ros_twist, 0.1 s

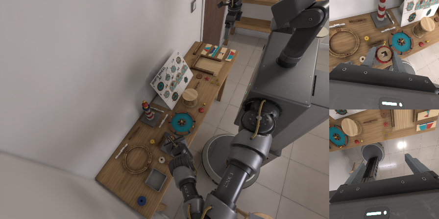R 340 -348 504, 0 0 -100, 0 -100 0, 110. L 399 341 264, 56 -41 -72, -59 -81 0, 43. Base. Camera 166 597 1118, 36 -41 -84, -87 -48 -14

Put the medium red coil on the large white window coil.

right_twist: {linear: {x: 0.000, y: 0.000, z: 0.000}, angular: {x: 0.00, y: 0.00, z: 0.00}}
right_gripper: {position: 0.110}
left_twist: {linear: {x: 0.081, y: -0.064, z: -0.002}, angular: {x: 0.00, y: 0.00, z: 0.04}}
left_gripper: {position: 0.033}
cmd_vel: {linear: {x: 0.000, y: 0.000}, angular: {z: 0.00}}
